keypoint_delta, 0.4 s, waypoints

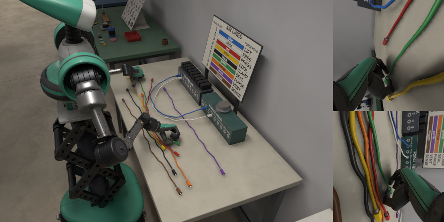R 41 980 1004, 52 74 -43, 63 1 78, 9, tips 17 30 107, 18 64 108, 6 44 74, -10 40 66, -22 39 60. L -218 981 1652, -31 75 59, -88 1 -48, 8, tips 17 -31 106, 18 -64 108, 6 -43 75, -10 -41 66, -22 -39 60. Base. Camera 982, 0 61 79, 100 0 0

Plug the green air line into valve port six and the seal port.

R500501500502501505494501495t500505500i500495500m500500500r500500500l500500500 L500500502504502502496502497t500497500i500505500m500500500r500500500l501500500 B500500500
